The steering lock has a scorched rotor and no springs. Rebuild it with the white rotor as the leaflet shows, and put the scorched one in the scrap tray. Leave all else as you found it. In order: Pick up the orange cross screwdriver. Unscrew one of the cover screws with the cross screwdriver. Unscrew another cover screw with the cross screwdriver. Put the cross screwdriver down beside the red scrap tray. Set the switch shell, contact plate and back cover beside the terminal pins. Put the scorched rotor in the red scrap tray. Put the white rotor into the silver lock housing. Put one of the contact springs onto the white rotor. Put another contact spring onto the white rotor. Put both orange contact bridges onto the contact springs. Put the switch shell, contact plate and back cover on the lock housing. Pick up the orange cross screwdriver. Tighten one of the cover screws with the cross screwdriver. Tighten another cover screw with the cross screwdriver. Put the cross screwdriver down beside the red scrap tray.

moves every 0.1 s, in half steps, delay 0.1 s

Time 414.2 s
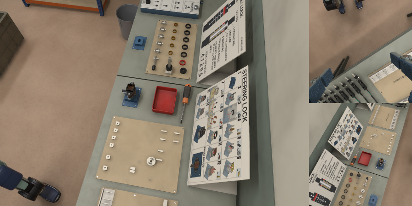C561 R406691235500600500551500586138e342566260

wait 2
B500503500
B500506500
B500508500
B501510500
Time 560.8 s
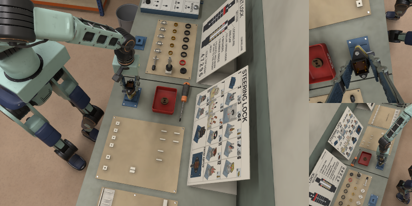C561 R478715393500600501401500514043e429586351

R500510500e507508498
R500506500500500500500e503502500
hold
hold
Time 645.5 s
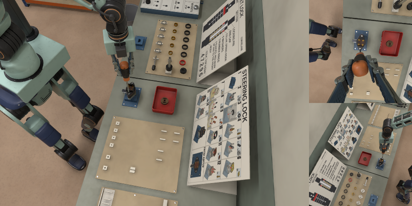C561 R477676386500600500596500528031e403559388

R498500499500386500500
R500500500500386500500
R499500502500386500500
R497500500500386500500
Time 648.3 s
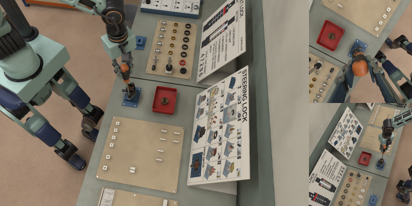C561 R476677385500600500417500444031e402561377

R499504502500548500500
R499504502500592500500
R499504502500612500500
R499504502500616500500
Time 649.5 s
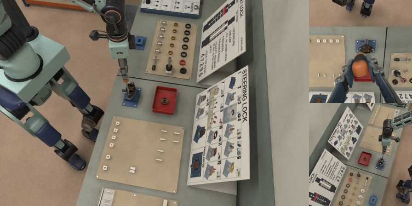C561 R476677386500600500503500600031e403560385

R501504498500616500500
R501504498500618500500
R501504498500618500500
R501504498500618500500
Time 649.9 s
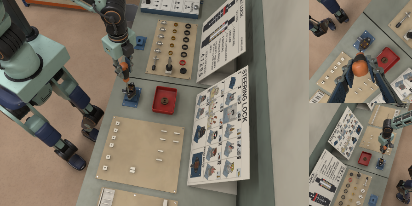C561 R477677386500600500578500563031e403560387

R501504498500618500500
R501504498499616502500
R500504500499618502500
R498504499500618500500
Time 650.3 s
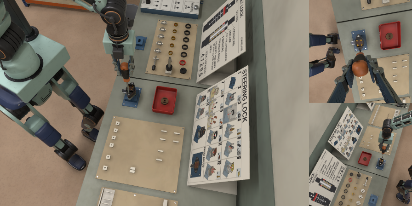C561 R477677386500600500598500480031e404560389

R498504499500616500500
R500504497500608500500
R500498500499570502500
R500492500
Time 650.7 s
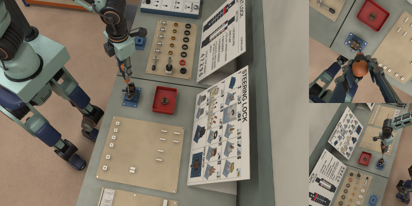C561 R477677385500600500555500416031e404560391

R498490499500506500500
R498494499500494500500
R500500500500452500500
R502500501500408500500
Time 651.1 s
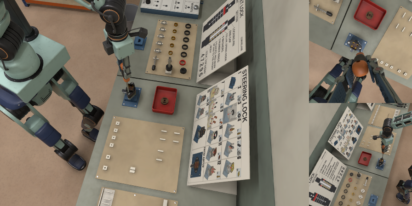C561 R477676385500600500557500418031e403559391

R502500501500390500500
R500500500500386500500
R500500503500386500500
R500498503500386500500
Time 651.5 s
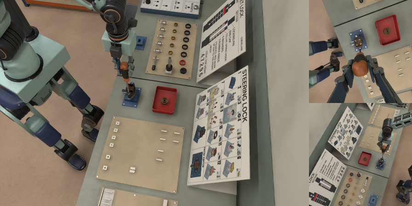C561 R477676386500600500599500486031e403559390

R499498502500386500500
R499500502500386500500
R497500500500388500500
R497500500502386501500
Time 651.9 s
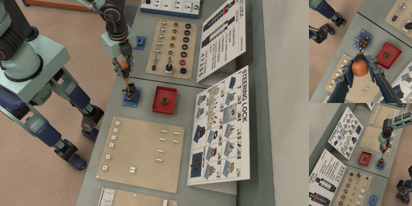C561 R477676386500600500575500566031e402559389

R498500499502384501500e499502483
R500500500500386500500
R500500500501384498500
R497500500500386500500
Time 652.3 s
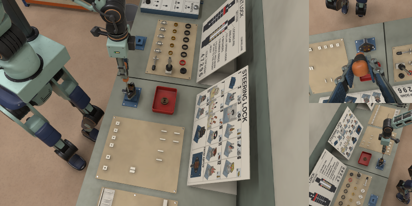C561 R476676386500600500498500600031e402560386

R498500499500384500500
R498498499500384500500
R501498498501386498500
R501500498501386498500
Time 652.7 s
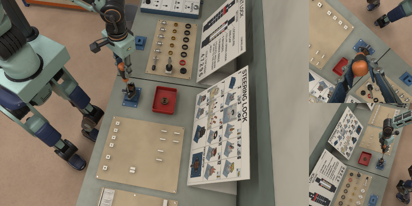C561 R476676386500600500422500563031e402560384

R500500497498384499500
R500500497498386499500
R500500500500386500500
R500500500500394500500
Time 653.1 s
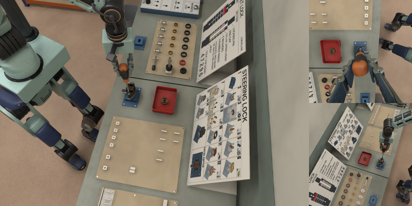C561 R476676385500600500402500481031e402560382

R500506500500434500500
R500512500500478500500
R500510500500496500500
hold
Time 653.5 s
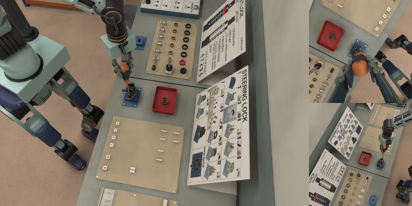C561 R476678385500600500417500444031e402561379

hold
R500504500
hold
hold
hold
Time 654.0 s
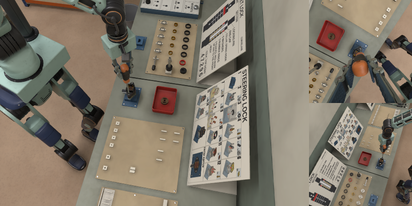C561 R476678385500600500417500444031e403561379

R499504502500546500500
R499504502500592500500
R499504502500610500500
R499504502500610500500
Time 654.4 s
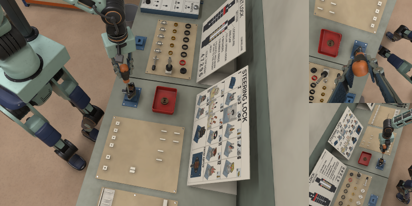C561 R476678385500600500404500474031e403560381

R499504502500612500500
R499504502500610500500
R499504502500610500500
R500504503500610500500
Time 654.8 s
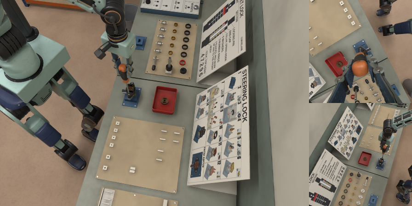C561 R476678386500600500415500552031e403560384

R502504501500612500500
R502504501500612500500
R500504500501610498500
R500504500500612500500
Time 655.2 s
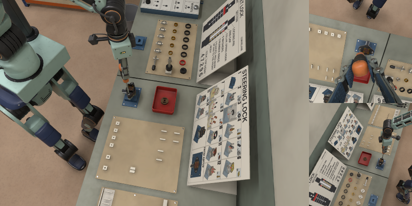C561 R476678386500600500480500598031e403560386

R502504501500612500500
R503504500500612500500
R501504498500612500500
R501504498500610500500
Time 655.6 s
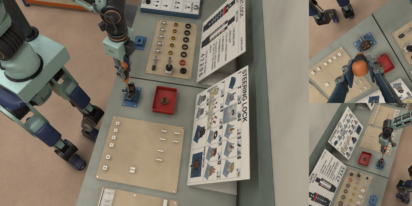C561 R477678386500600500559500581031e403560388

R501504498500612500500
R500504500500612500500
R500504500500610500500
R501504498500612500500
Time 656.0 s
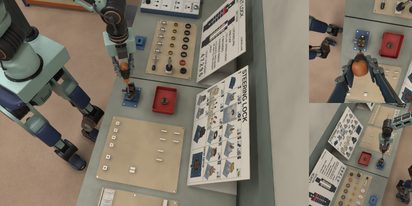C561 R477678386500600500599500513031e403560390

R500504497500612500500
R500506497500604500500
R500506497500568500500
R500506500499528502500
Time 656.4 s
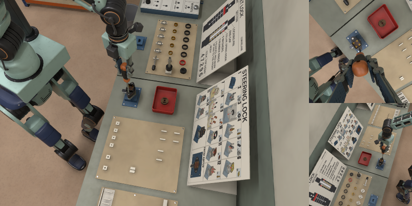C561 R477678386500600501579500439031e404560391

hold
hold
hold
R498498499500492500500
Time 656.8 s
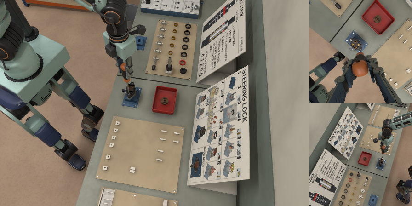C561 R477678386500600500572500431031e404560391

R501488498498480499500
R507470501496472502500
R517458502495462503500
R540464497490436505500
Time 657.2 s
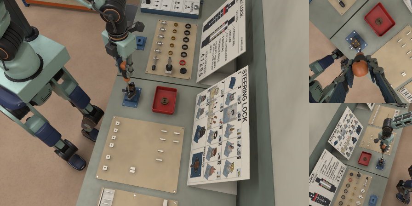C561 R477675386500600499581500441031e402559392

R556476493488414508500
R568488492486402509500e559520487
R569498491487402512500
R569506488488400516500
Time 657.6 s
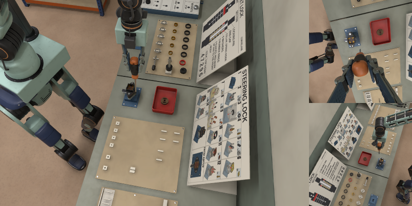C561 R488669385497599490600502497031e411562391

R569514491490402518500
R567518490490402521500
R566522491490402523500
R566526491490404526500
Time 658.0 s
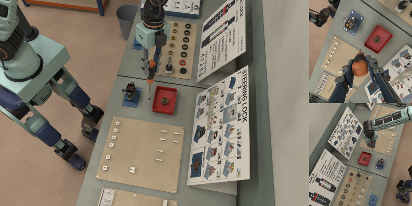C561 R504671382494597478574519565031e426571388

R566530491491404529500
R564534490491404532500
R563538491491408535500
R560544492493408539500
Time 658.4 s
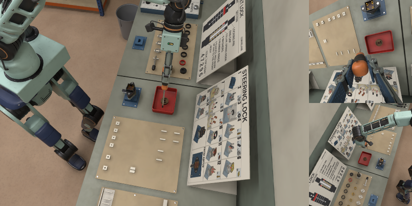C561 R518678380492594467506533594031e442584388

R560550492495406543500
R558554492495408543500
R551560496495410546506
R543568500495414549500
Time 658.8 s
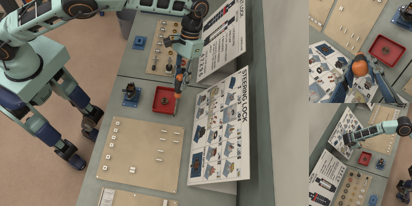C561 R531688378489589456435527571031e456603390

R539574507499418547500
R529568531513448525500
R519562554528478501500
R516566561538494490500
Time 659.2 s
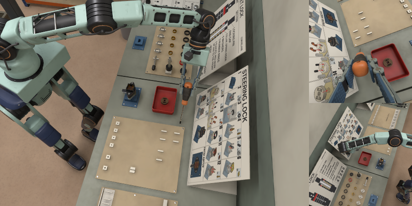C561 R539703381487586451403500526031e464624396

R512572553540500490500e498506448
R510578543542500491500e499512441
R508578533540500490500
R506564524535502490500
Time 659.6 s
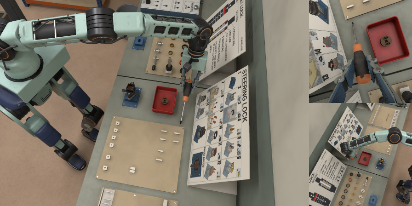C561 R542719392494597477403500523031e465626388

R503552515528502492500
R502538507520500496500
R500530503514500496500
R499516502
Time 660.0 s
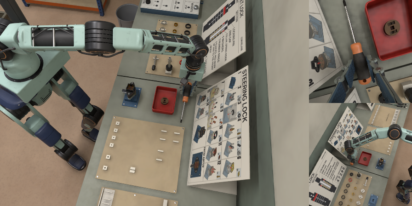C561 R543731396499600497403500523032e464629379

hold
R500506500
hold
hold
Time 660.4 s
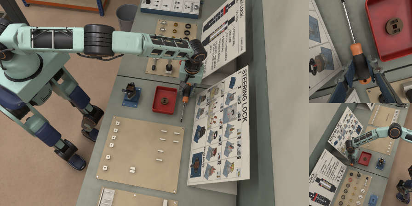C561 R543732396500600500403500523031e464630377

R500506500500500500515
R500506500500500500509
R500504500
hold
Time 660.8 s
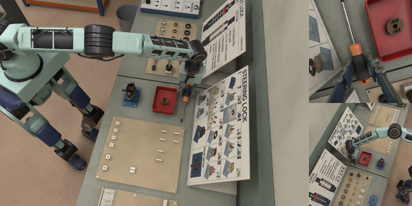C561 R543733396500600500403500523040e464630377

R500496500
R500476500
R498452499500500500520
R492426501
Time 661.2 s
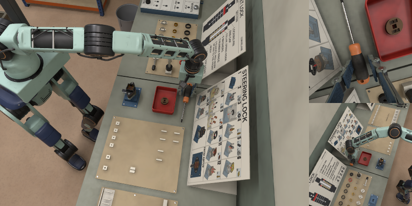C561 R543731396500600500403500523040e464628377

R482410503
R465406507
R448412511
R433426510e451416474
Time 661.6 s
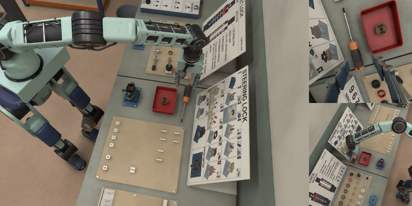C561 R539713397501600500403501523060e459613374

R426438512
R434458512
R452476509
R475492505
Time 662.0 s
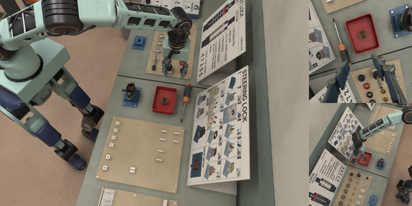C561 R524699399502600499403502523060e448596370

R492498501
hold
hold
hold
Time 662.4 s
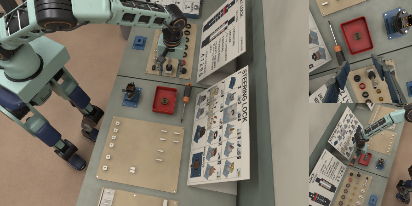C561 R521698399501600500403501523060e446593370

hold
hold
hold
hold
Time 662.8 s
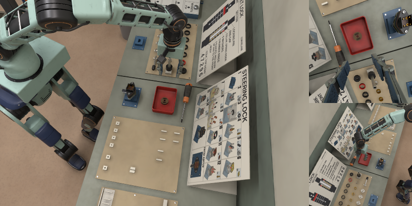C561 R521698400500600500403500523060e446593370

hold
hold
hold
hold
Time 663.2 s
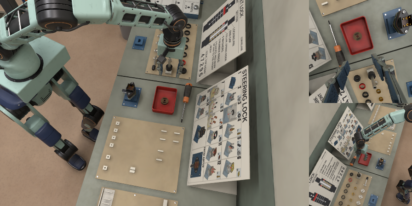C561 R521698400500600500403500523060e446593370

done
